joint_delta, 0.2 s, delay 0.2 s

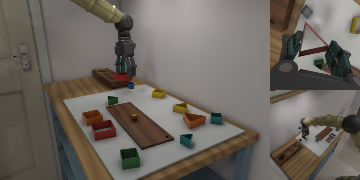R joints 143 3 -27 86 16 -60 -12, 783 -480 116, 0 0 -100, -34 -94 0, 72. Torso joints 455. Base. Camera -43 -1012 358, 82 48 -32, 50 -87 -2

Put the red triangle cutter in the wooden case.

R466443489469562472672497 B500500500
